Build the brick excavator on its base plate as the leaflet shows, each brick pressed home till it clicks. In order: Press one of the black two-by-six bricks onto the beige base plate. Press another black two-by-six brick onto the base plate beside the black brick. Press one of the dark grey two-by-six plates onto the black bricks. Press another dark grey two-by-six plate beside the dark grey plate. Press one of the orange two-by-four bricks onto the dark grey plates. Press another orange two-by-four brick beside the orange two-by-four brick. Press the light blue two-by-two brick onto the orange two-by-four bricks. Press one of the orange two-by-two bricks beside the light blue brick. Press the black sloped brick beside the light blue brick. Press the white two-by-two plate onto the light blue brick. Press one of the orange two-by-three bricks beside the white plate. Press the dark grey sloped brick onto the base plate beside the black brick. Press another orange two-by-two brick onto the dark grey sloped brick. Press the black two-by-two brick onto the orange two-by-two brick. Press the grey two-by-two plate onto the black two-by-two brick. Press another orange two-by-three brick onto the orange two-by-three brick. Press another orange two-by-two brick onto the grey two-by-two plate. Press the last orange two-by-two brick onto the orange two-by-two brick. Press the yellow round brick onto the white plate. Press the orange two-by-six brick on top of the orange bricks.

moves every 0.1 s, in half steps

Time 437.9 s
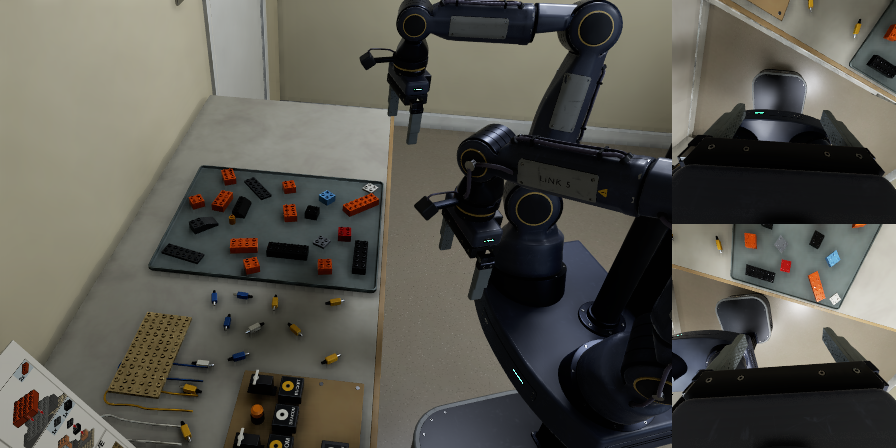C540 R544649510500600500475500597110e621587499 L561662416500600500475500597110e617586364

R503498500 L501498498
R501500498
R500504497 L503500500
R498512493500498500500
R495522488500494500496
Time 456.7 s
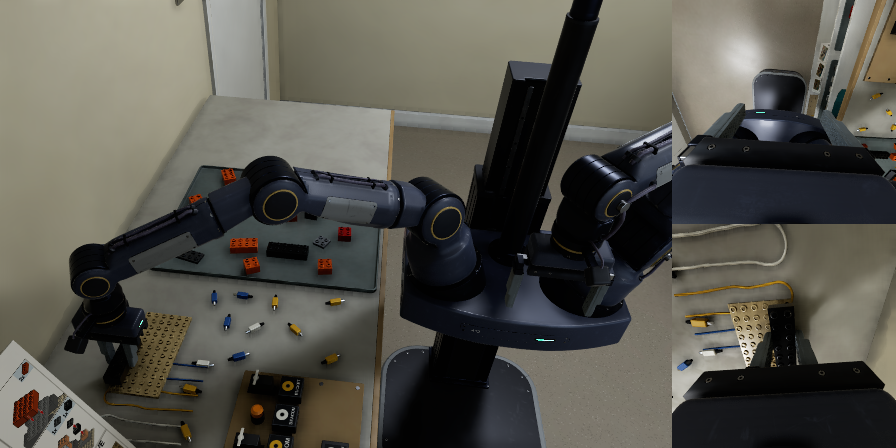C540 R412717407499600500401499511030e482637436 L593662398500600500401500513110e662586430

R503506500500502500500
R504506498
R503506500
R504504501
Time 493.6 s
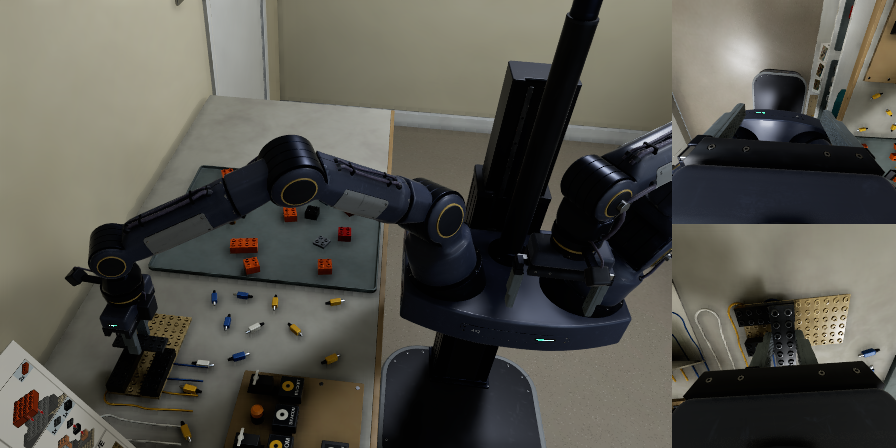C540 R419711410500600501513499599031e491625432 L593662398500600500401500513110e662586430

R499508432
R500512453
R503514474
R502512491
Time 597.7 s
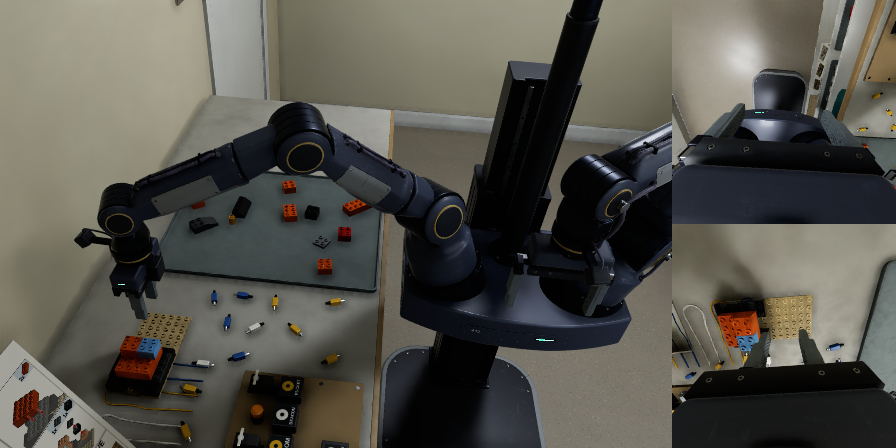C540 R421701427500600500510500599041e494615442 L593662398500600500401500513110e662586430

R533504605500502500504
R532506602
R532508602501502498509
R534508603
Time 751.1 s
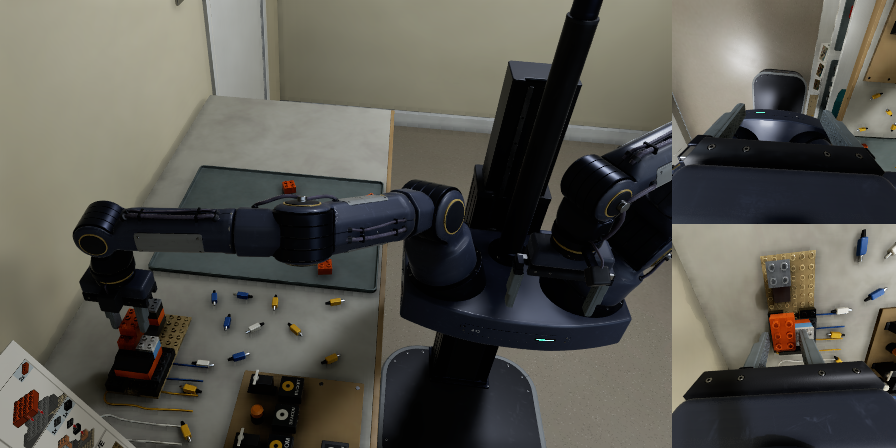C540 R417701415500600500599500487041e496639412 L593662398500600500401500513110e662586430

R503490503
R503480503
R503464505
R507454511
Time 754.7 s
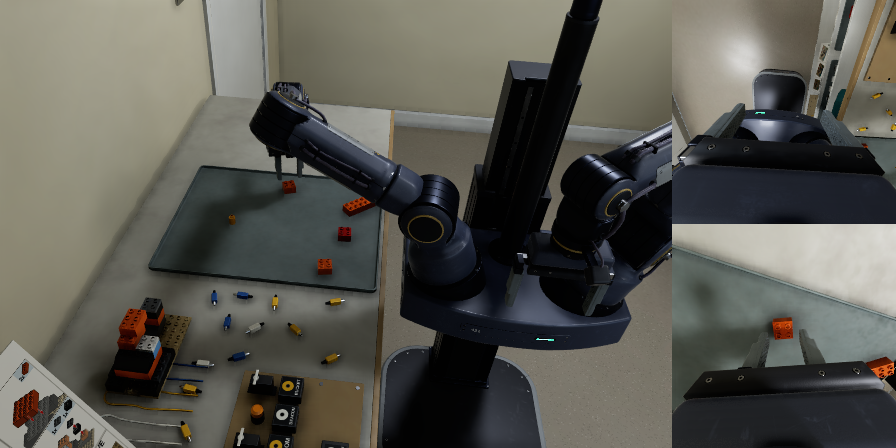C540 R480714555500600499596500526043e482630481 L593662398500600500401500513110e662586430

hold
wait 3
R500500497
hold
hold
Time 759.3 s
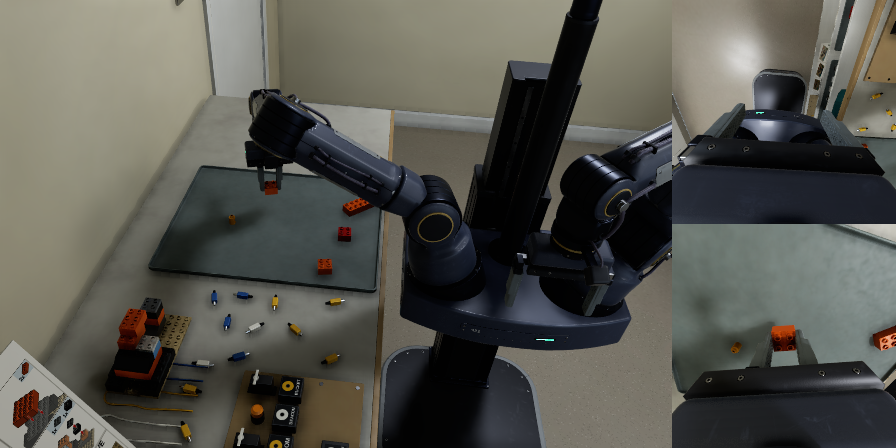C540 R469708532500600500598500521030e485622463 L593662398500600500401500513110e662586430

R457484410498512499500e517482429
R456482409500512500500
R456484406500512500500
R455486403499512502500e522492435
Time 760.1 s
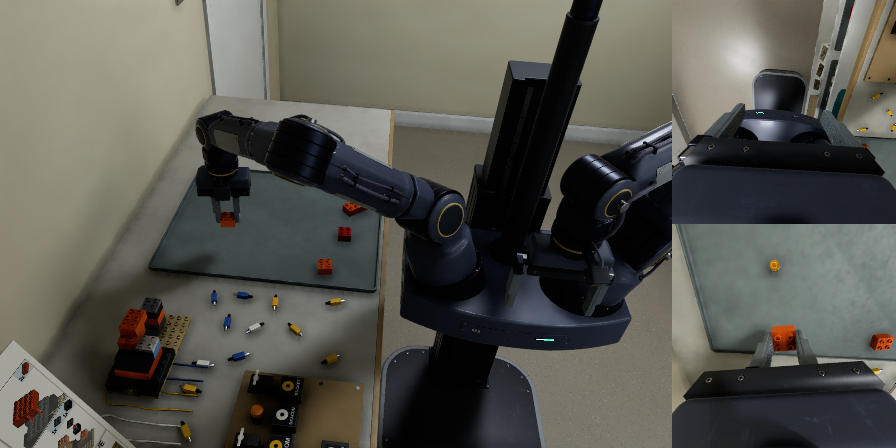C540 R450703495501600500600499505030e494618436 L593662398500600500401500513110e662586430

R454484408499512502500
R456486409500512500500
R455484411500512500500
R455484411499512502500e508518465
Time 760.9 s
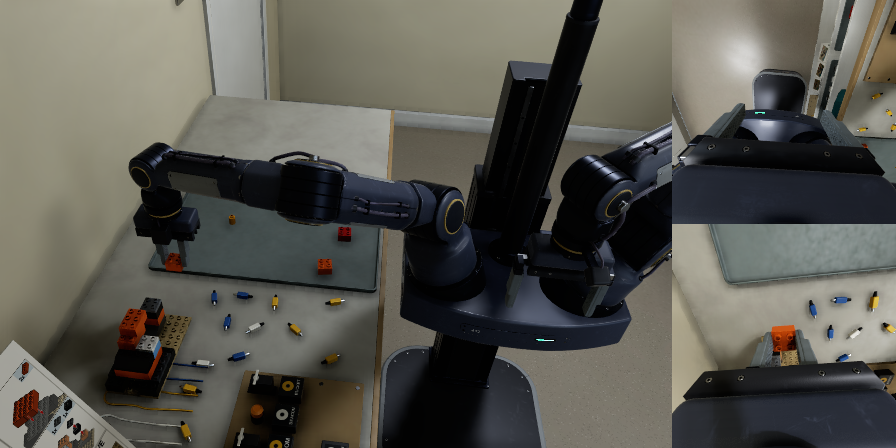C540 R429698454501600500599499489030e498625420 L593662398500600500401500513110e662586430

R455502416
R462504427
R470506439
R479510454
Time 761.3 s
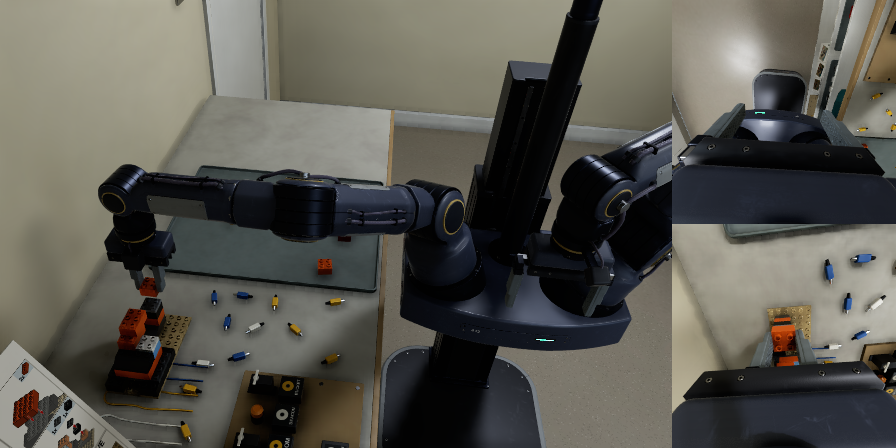C540 R421699438501600500599499488030e496632417 L593662398500600500401500513110e662586430

R492512475
R499512492
R503508500
hold
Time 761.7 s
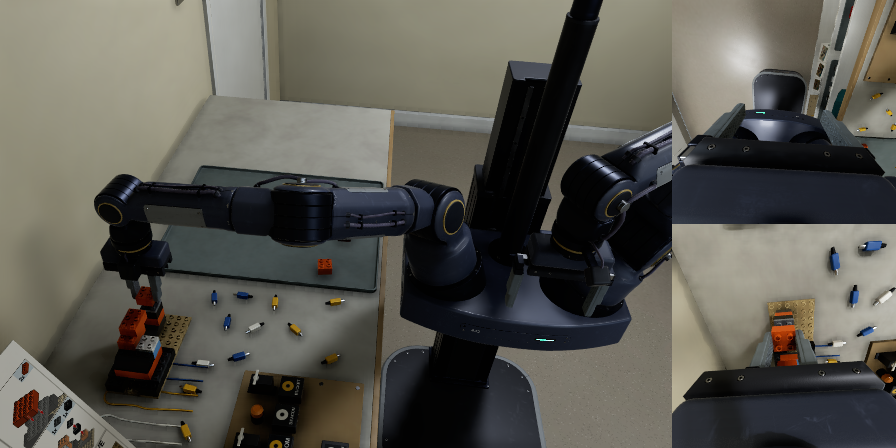C540 R419702434501600499599499488030e495634417 L593662398500600500401500513110e662586430

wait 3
R502498504
hold
hold
R503496503
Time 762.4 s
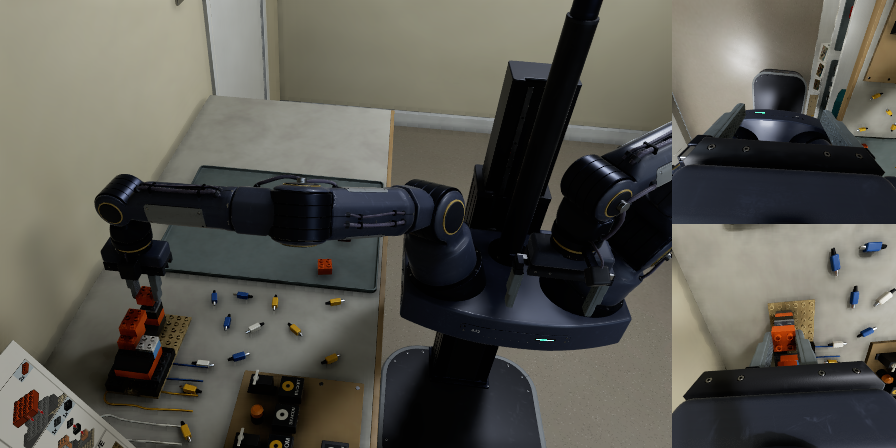C540 R419702435501600499599499488030e495634417 L593662398500600500401500513110e662586430

hold
hold
R502498501
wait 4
R503500503
R503502503
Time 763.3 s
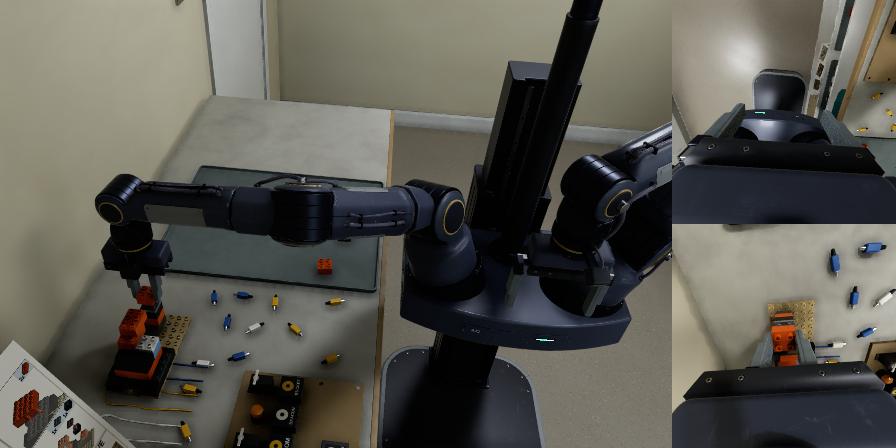C540 R420702435501600499599499488030e495634417 L593662398500600500401500513110e662586430

R504504501
R504504501
R503504503502498501500
R503504503
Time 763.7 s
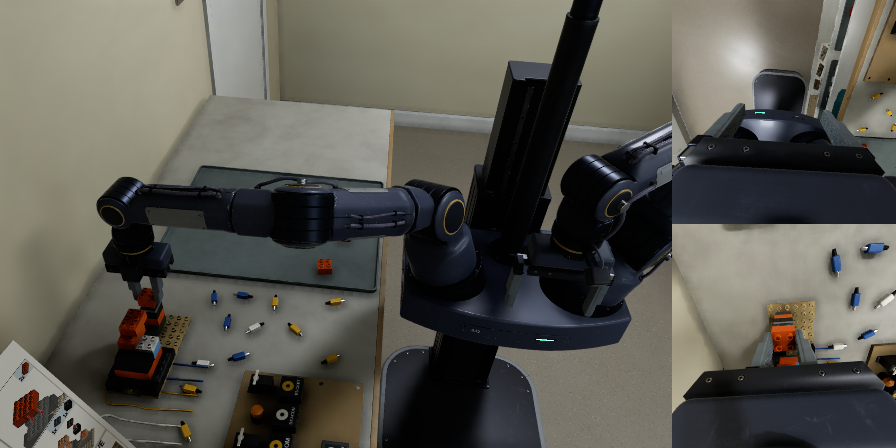C540 R420704435500600500599500489030e495634416 L593662398500600500401500513110e662586430

R503504503500500500500
R503502503
hold
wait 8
R502500501
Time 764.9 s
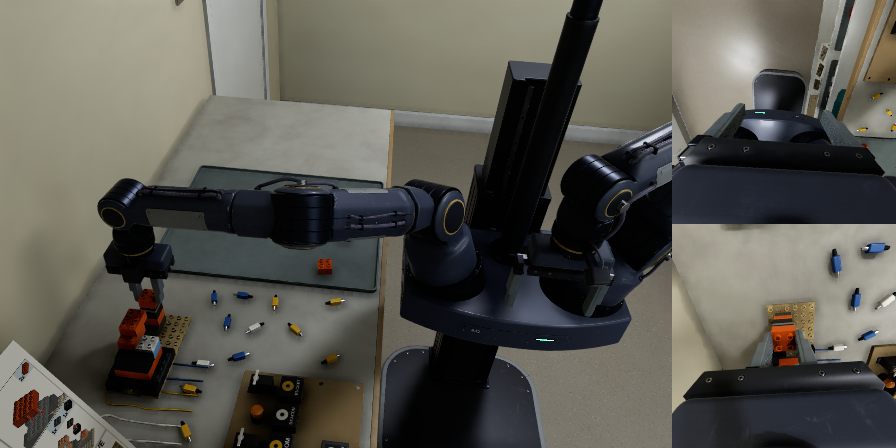C540 R420704435501600500599499489030e495634416 L593662398500600500401500513110e662586430

hold
R502502501
hold
R502500501
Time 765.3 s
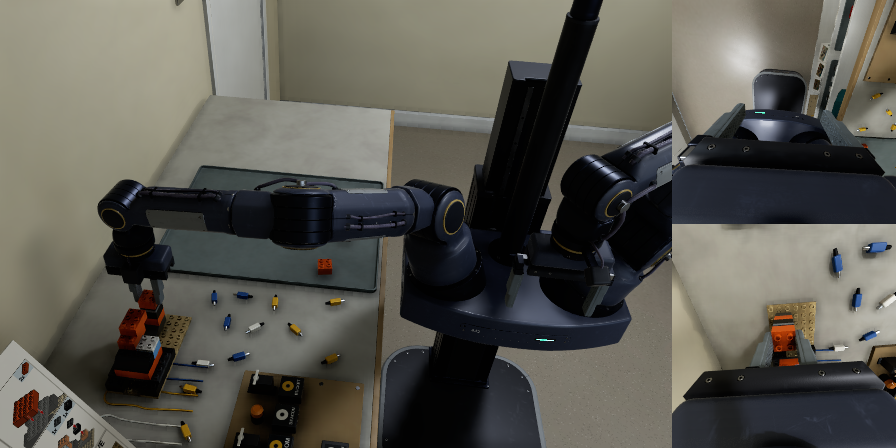C540 R420705435500600500599500489030e495634416 L593662398500600500401500513110e662586430

R502500501
R502502501
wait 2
R502504501
R502508501
R502510501
R502512501
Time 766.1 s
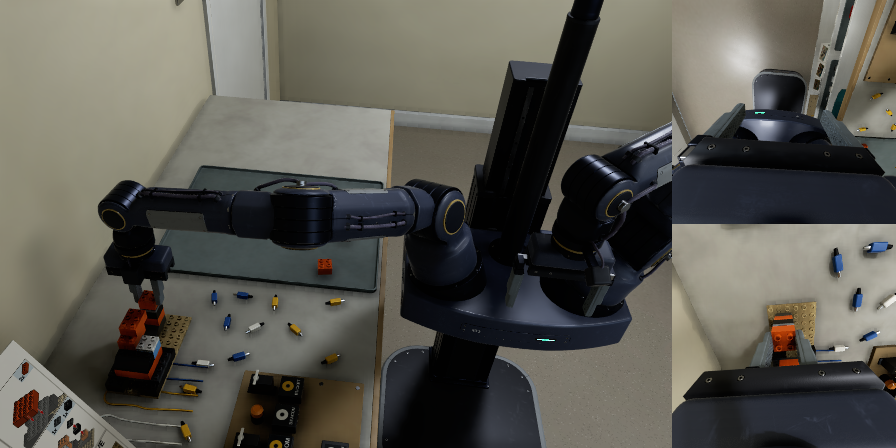C540 R420705435500600500599500489030e495635416 L593662398500600500401500513110e662586430

R502512501
R502510501
R502512501
R502514501
hold
R502516501
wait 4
R502512501
R502506501
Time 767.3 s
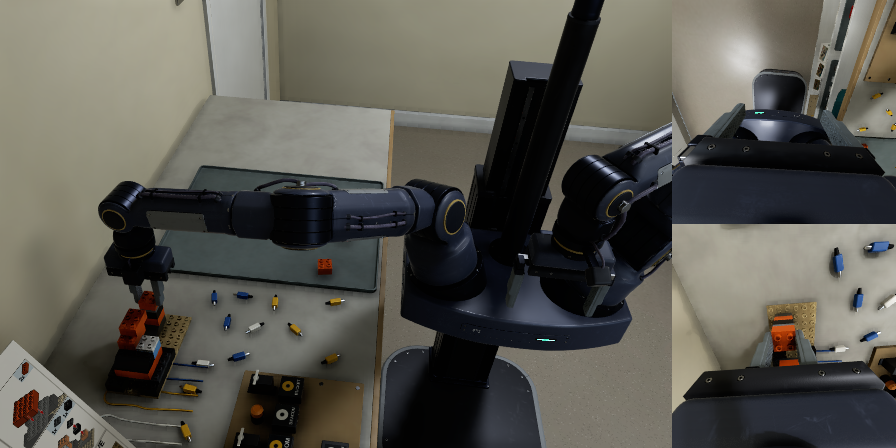C540 R420706435500600500599500489030e495635416 L593662398500600500401500513110e662586430

R502504501
R502500501
hold
R502498501
hold
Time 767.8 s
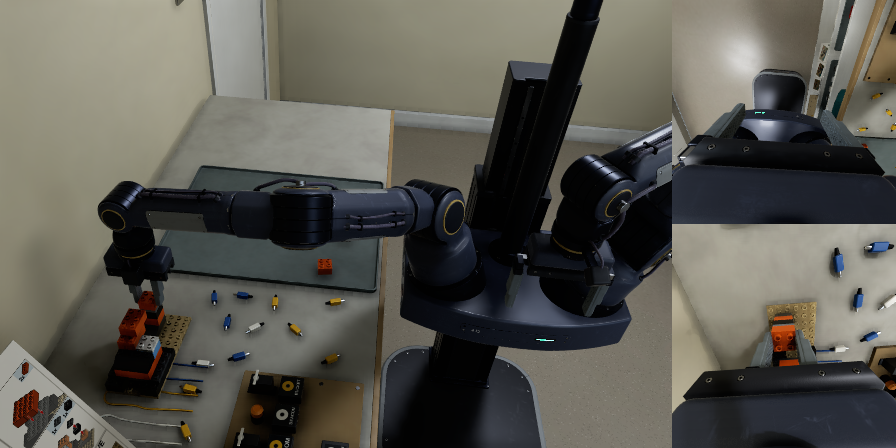C540 R420706435500600500599499489030e495635416 L593662398500600500401500513110e662586430

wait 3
R504498501500500500514
R504498501500500500511
hold
hold
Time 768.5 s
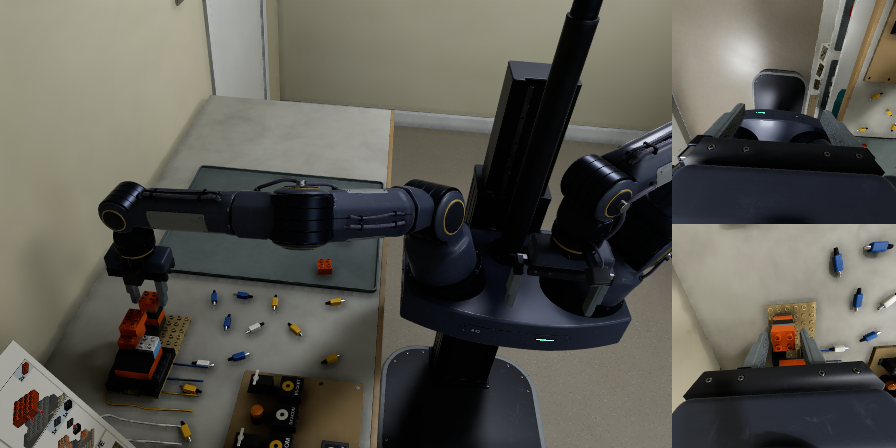C540 R420706435500600500599499489044e495635416 L593662398500600500401500513110e662586430

hold
hold
hold
hold
R502490501
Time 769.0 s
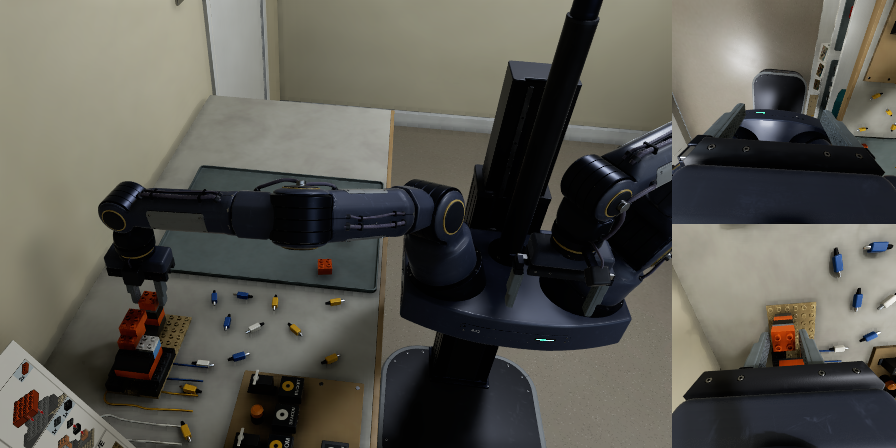C540 R420706435501600500599499489041e495635416 L593662398500600500401500513110e662586430

R502480501
R502462504
R509452508
R536464519
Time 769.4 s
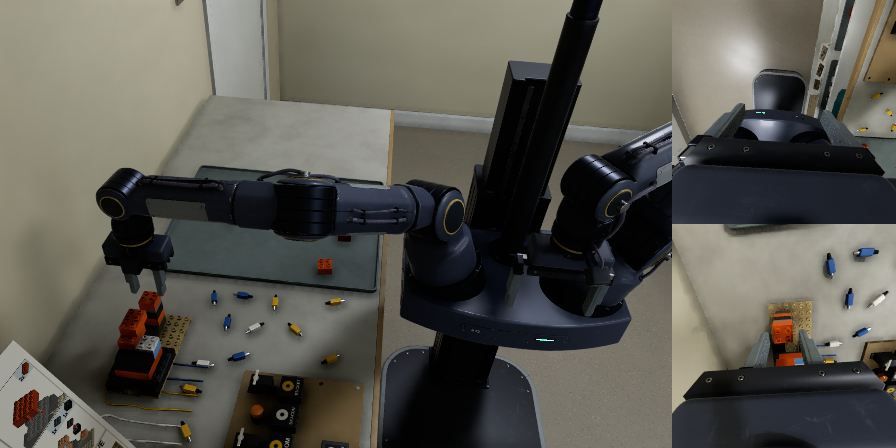C540 R421698436500600500599500489041e496631417 L593662398500600500401500513110e662586430

R565486531
R586504543e552458478
R596514551500498500500
R599516553500496500500
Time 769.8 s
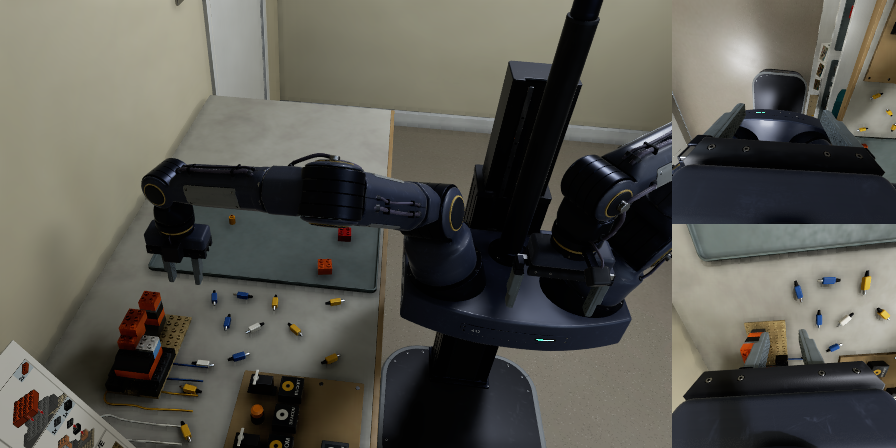C540 R439700445500600499600500490041e507621414 L593662398500600500401500513110e662586430

R600514554500494500504
R600512552501494498500e547462500
R600514552501494498500
R599516550501492498500
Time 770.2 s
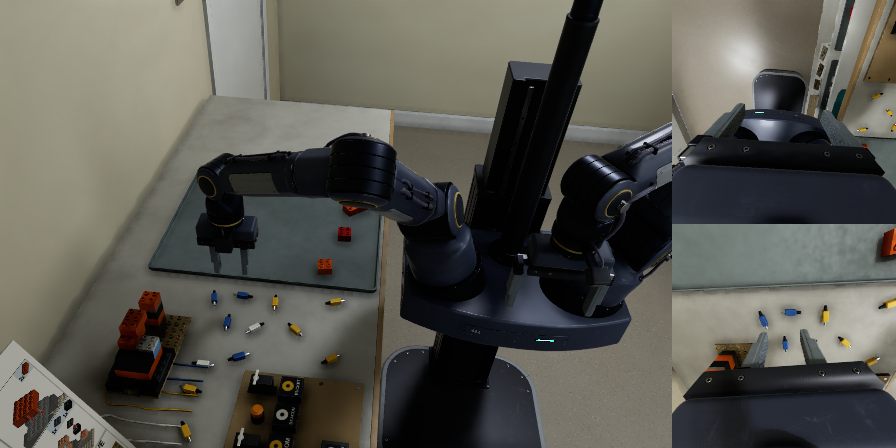C540 R457703454500600499600500494045e517612415 L593662398500600500401500513110e662586430

R601514550500492500500
R600512549500494500500e534468512
R599512550501494498500
R596516551501494498500
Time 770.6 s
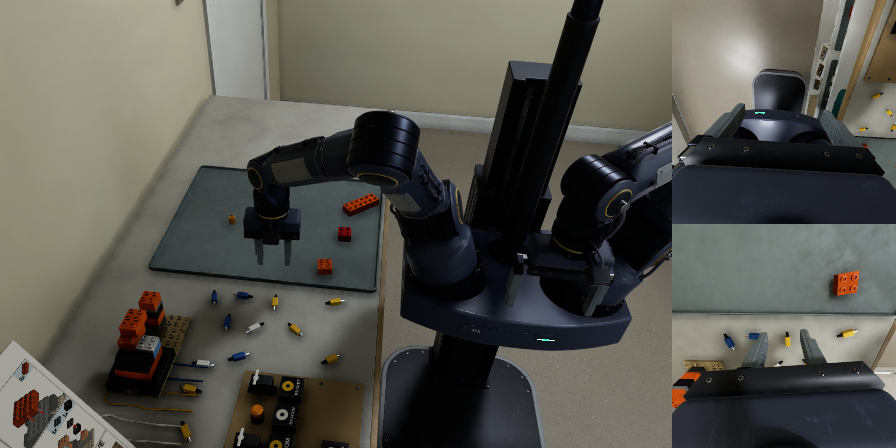C540 R481706466500600499600500500045e524604418 L593662398500600500401500513110e662586430

R594520549501494498503
R590520545500494500500
R582520542500494500500
R569520536501494498497
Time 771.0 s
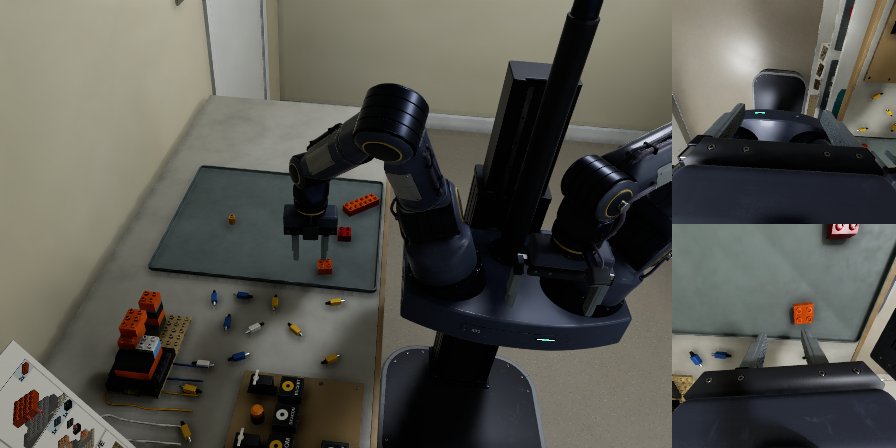C540 R499711475500600499600500504048e527598426 L593662398500600500401500513110e662586430

R554518529501494498500
R537512521
R523506513
R511502506
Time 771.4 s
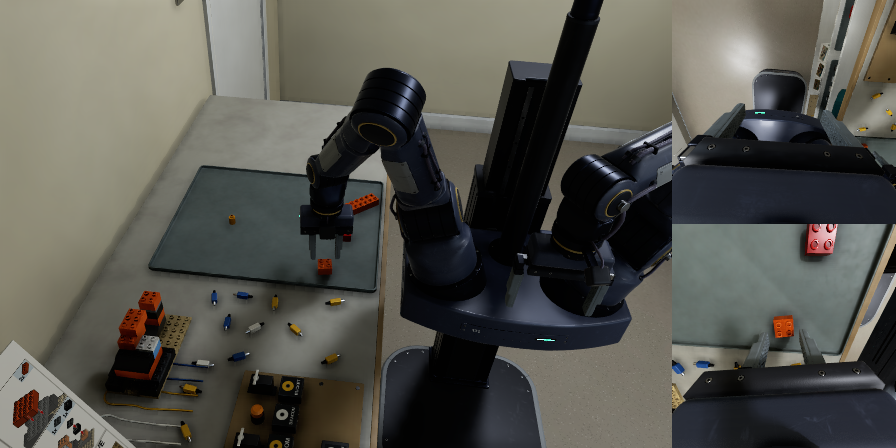C540 R505713478501600499600500506043e526595432 L593662398500600500401500513110e662586430

hold
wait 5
R502500501
hold
hold
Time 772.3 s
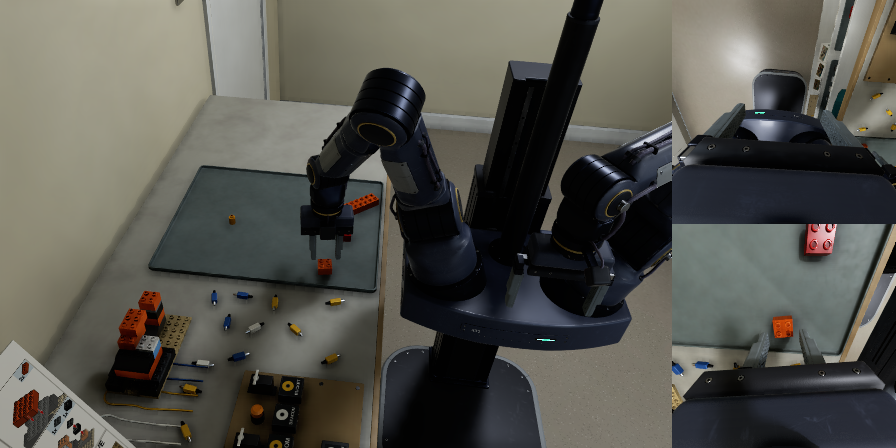C540 R505714478501600500600499506043e526595432 L593662398500600500401500513110e662586430

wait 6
R500502503
R501506506
R501510506
R500516503
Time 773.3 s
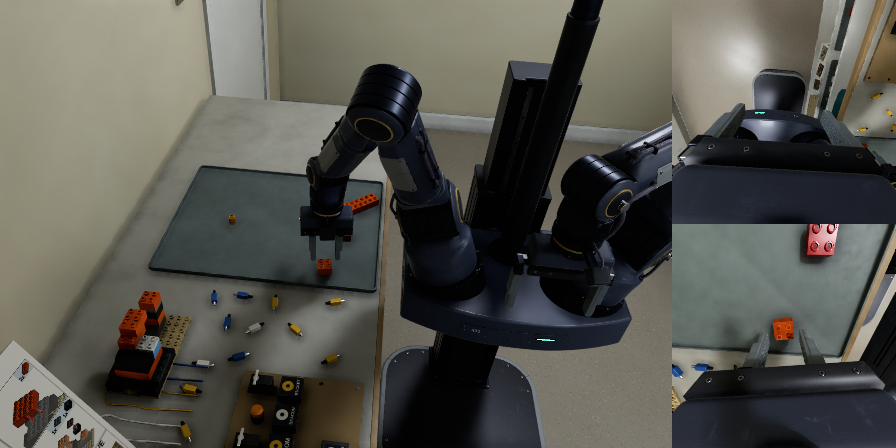C540 R505715479501600500600499506043e524595435 L593662398500600500401500513110e662586430

R500522503
R503526503
R503522503
R502518501
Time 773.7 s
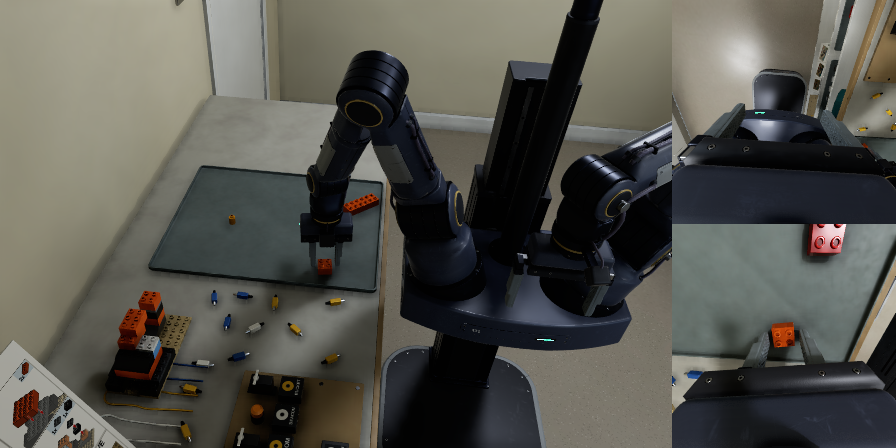C540 R505720479501600500600499506043e521594443 L593662398500600500401500513110e662586430

R502514501
R502508501
hold
R502500501
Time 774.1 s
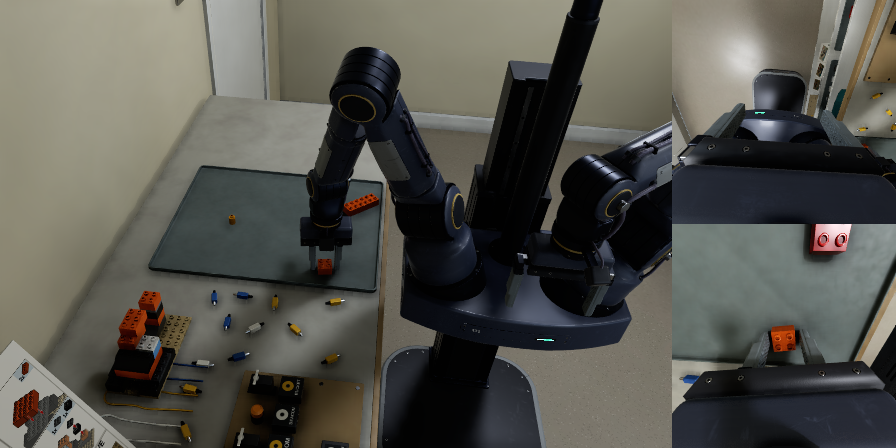C540 R505722479501600500600499506043e518594446 L593662398500600500401500513110e662586430

hold
hold
R502498501502500501460
R502498501502500501460
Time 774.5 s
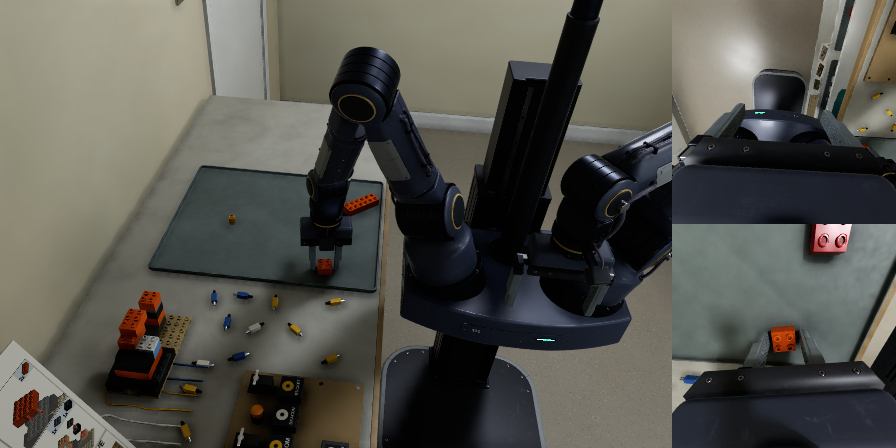C540 R505722479500600500600500506043e518594446 L593662398500600500401500513110e662586430

R502498501499500502460
hold
hold
R503500500500500500468
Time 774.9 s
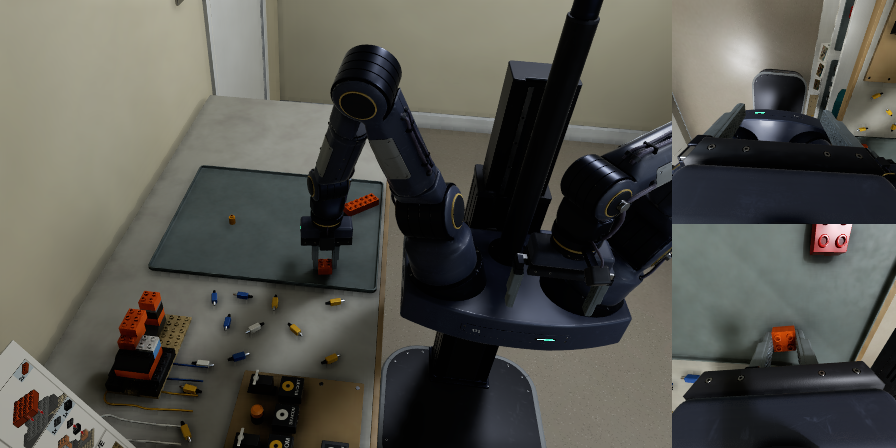C540 R505722479500600500600500506031e519594447 L593662398500600500401500513110e662586430

hold
hold
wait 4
R502492501
R503482500
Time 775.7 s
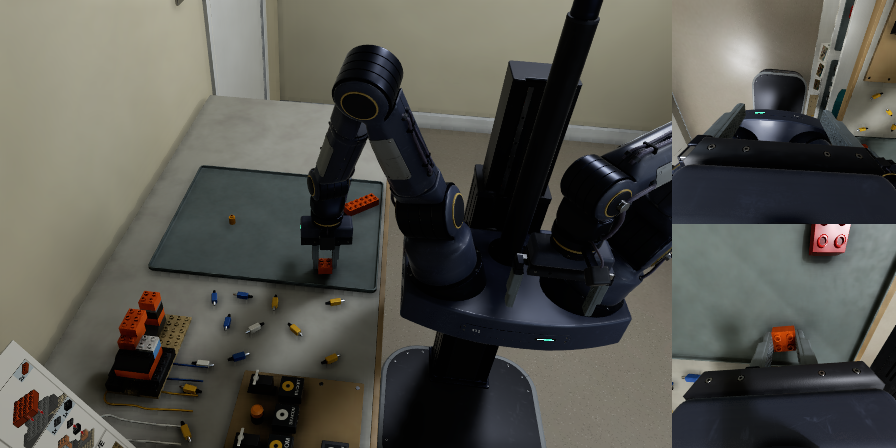C540 R505721479500600500600500506030e519593447 L593662398500600500401500513110e662586430

R501468498
R494456498
R473450488500502500500
R452450476
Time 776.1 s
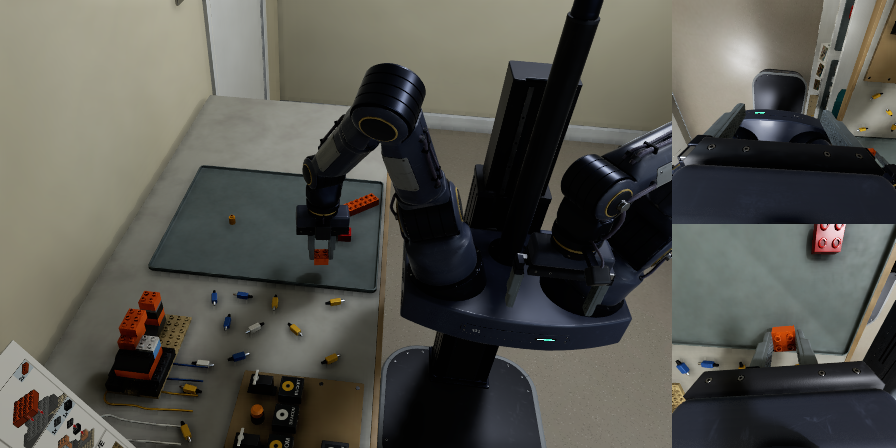C540 R501712477500600500600500505030e526595434 L593662398500600500401500513110e662586430

R433460465501504498500
R419468459500506500500
R412470456500508500500
R415470456497508500500
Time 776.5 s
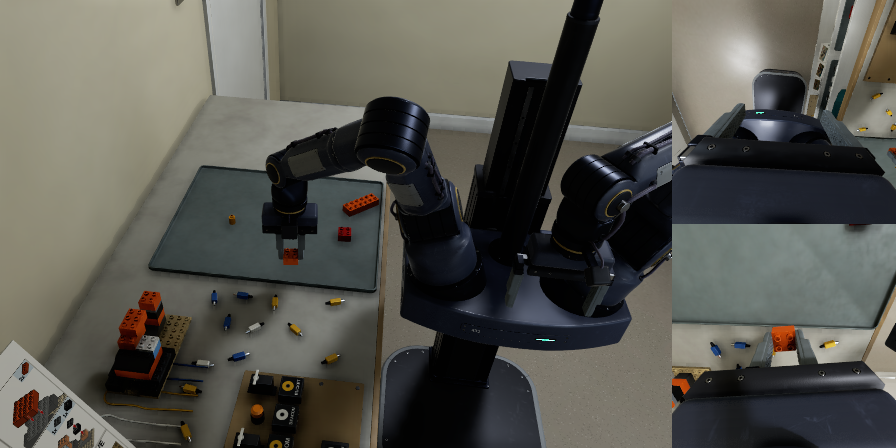C540 R484705468501600501600499501030e527601421 L593662398500600500401500513110e662586430

R415470456497506500500
R414470457499506502500
R410468455500506500500
R409468453499508502500
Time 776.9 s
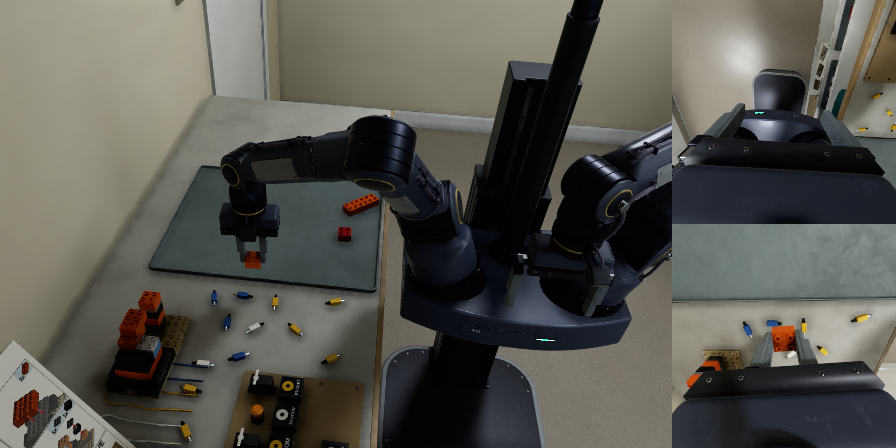C540 R468700460501600500600499497030e523606417 L593662398500600500401500513110e662586430

R410470455499508502500
R414474457499506502500
R414482457500506500500e455540491
R414488457499506502500
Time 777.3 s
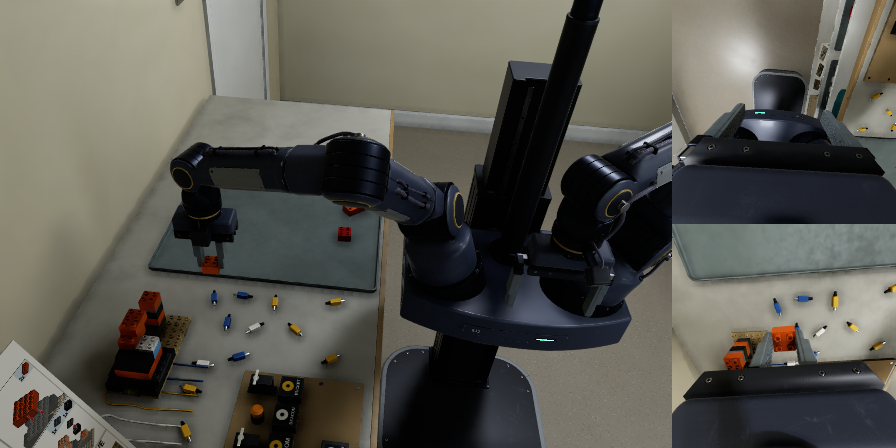C540 R446694449502600501600499491030e515613415 L593662398500600500401500513110e662586430

R412496456499506502500
R412498456499506502500
R415502458
R424504463e447554511
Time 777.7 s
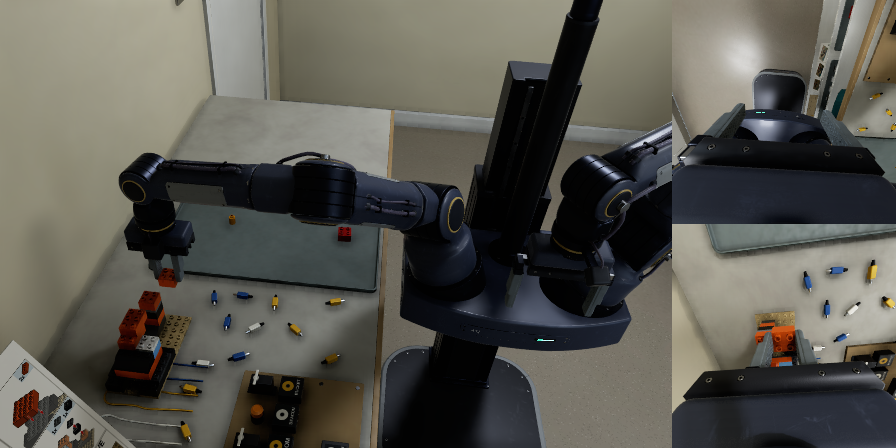C540 R430694440502600500599499488030e503623416 L593662398500600500401500513110e662586430

R436508471
R454510480
R476510491
R494508498
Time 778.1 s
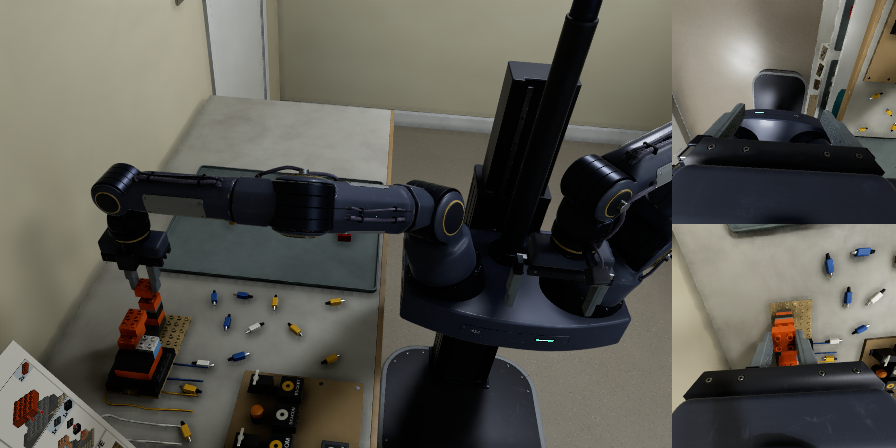C540 R419697435501600500599499488030e495631419 L593662398500600500401500513110e663586430

R503506500
R503504500
hold
hold
hold
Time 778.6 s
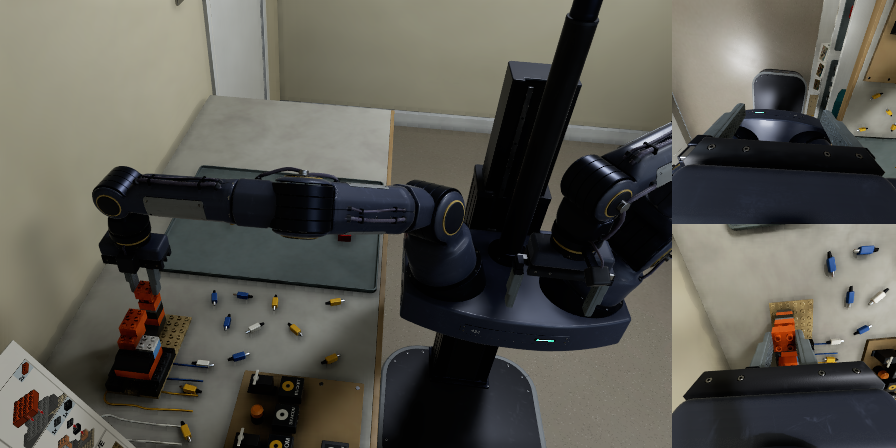C540 R419698435501600500599499488030e495631418 L593662398500600500401500513110e662586430

hold
hold
R503496503
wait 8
R504498501
R504500501
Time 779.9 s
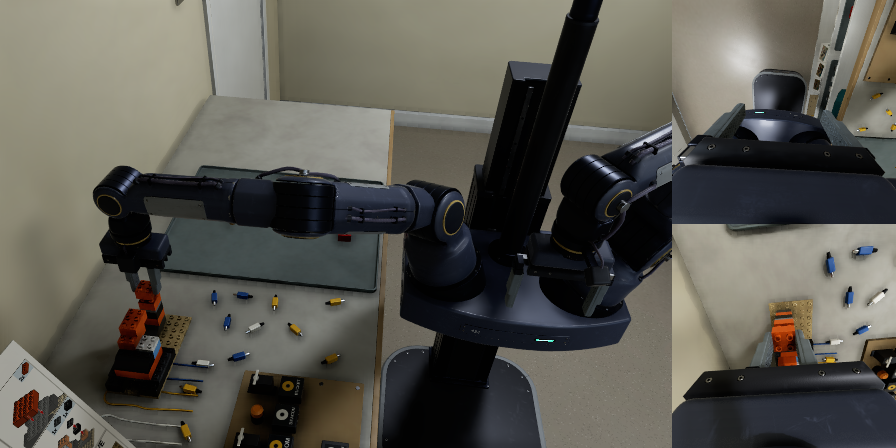C540 R420698435501600500599499488030e496631418 L593662398500600500401500513110e662586430

R504500501
R504502501
R504502501
R502502501
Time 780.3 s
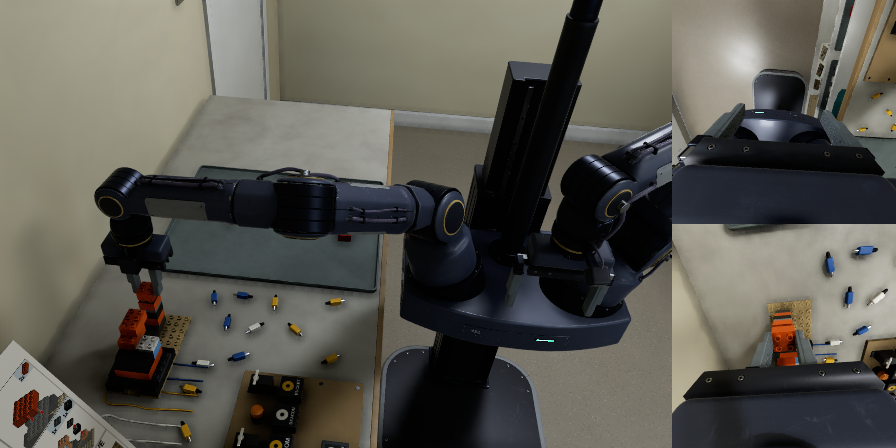C540 R420699435501600500599499488030e496631418 L593662398500600500401500513110e662586430

R502502501
hold
hold
R502498501
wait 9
R502500504
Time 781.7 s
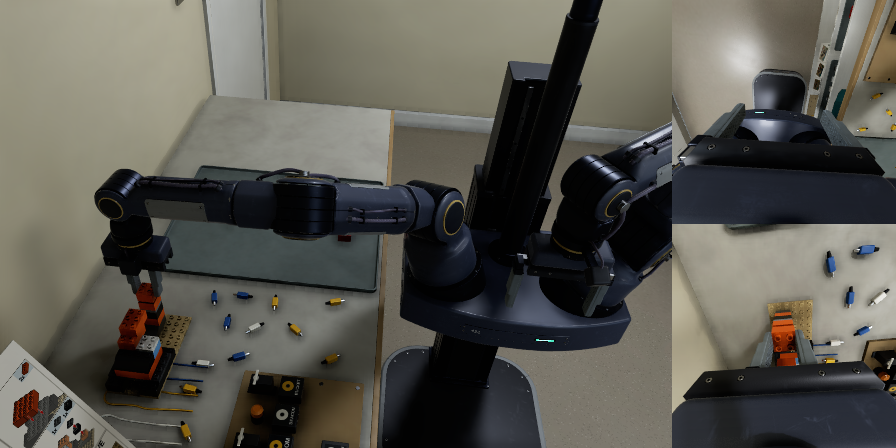C540 R420700435501600500599499488030e496631418 L593662398500600500401500513110e662586430

hold
R502502501499500502500
hold
R502500501
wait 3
R502502501
R502508501
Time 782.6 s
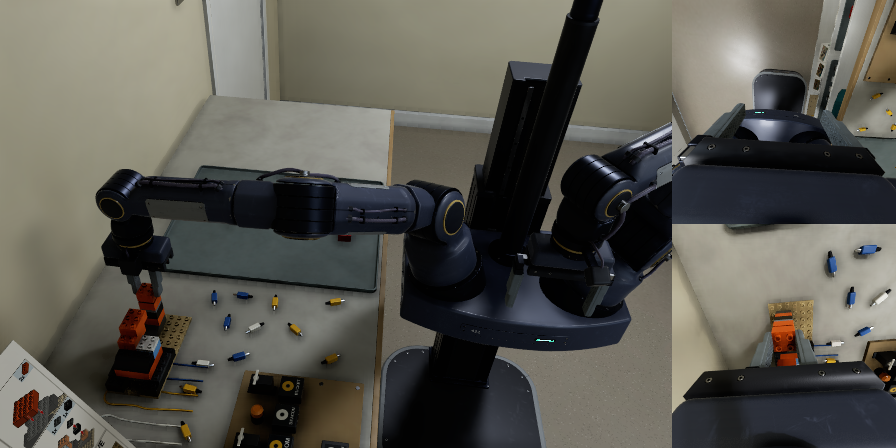C540 R420700435500600499599500488030e496631418 L593662398500600500401500513110e662586430

R502512501
R502512501
R502512501
R502510501
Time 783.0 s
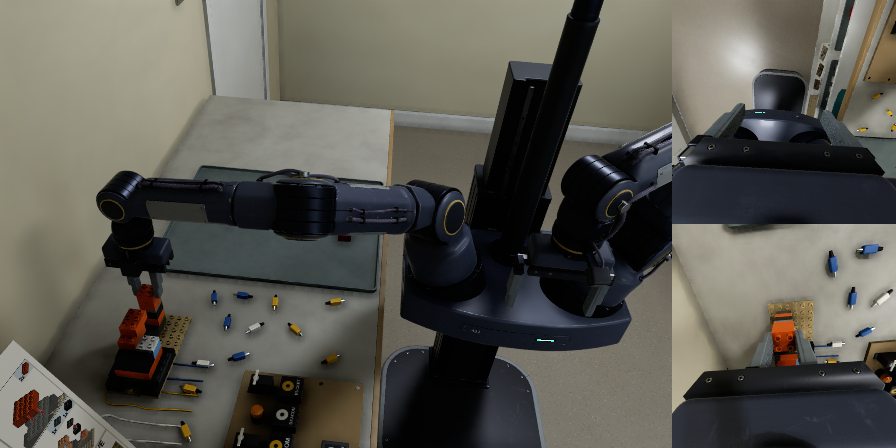C540 R420701435500600500599500488030e496632418 L593662398500600500401500513110e662586430

R502512501
R502514501
hold
hold
R502516501
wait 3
R502512501
R502506501
R502502501
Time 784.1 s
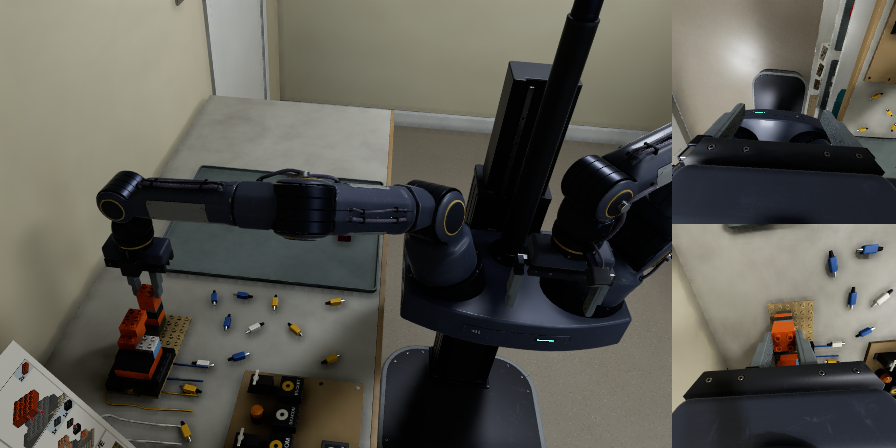C540 R420701435500600500599500488030e496632418 L593662398500600500401500513110e662587430

hold
R503500503
R503498503
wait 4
R502498501500500500515
R502498501500500500511
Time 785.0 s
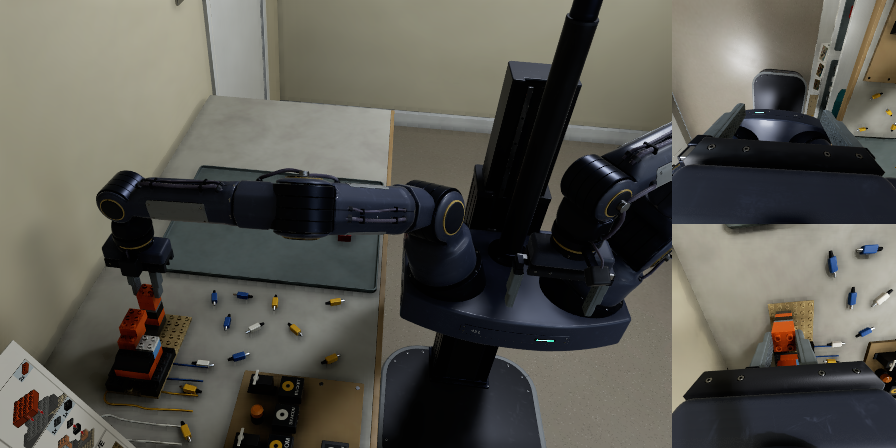C540 R420701435500600500599500488030e496631418 L593662398500600500401500513110e663586430

hold
hold
hold
hold
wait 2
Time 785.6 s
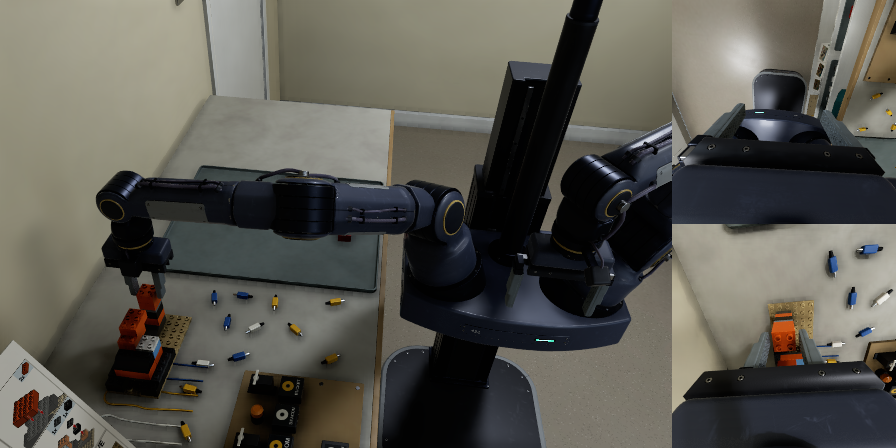C540 R420701435500600500599500488041e496631418 L593662398500600500401500513110e662586430

R502492501
R502484501
R503474503
R503466505
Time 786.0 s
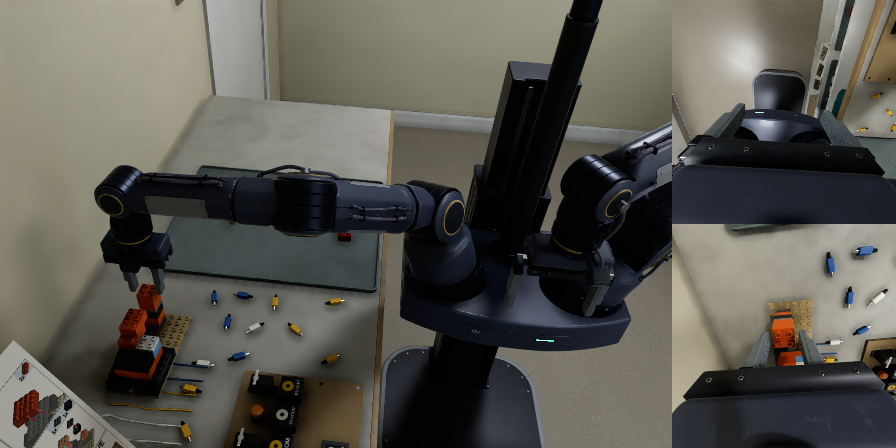C540 R420698435500600500599500488041e496630418 L593662398500600500401500513110e662586430

R508466519
R513472537
R519490555
R522506568500498500500
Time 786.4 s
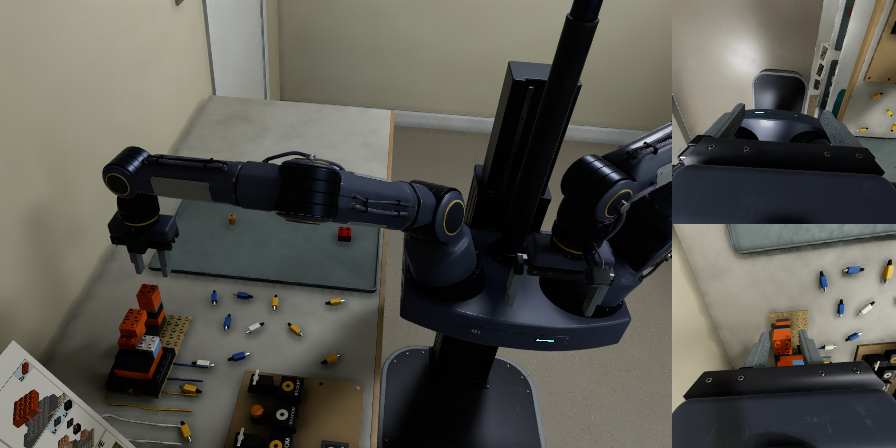C540 R423694444500600499599500488041e497626421 L593662398500600500401500513110e662586430

R524514572500492500500e497492510
R525514573500486500503
R525516573500480500500
R527518571500472500496
